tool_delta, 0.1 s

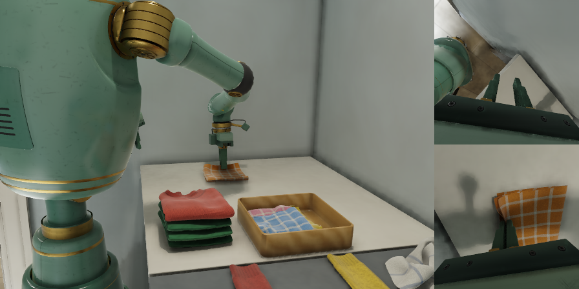R 24 399 1332, 5 99 -9, 27 -10 -96, 3. L -288 335 1318, 14 95 27, 69 -29 66, 30. Base. Camera 1222, 0 24 97, 100 -1 0

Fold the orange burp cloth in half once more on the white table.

R500500502500500500502 L500500500
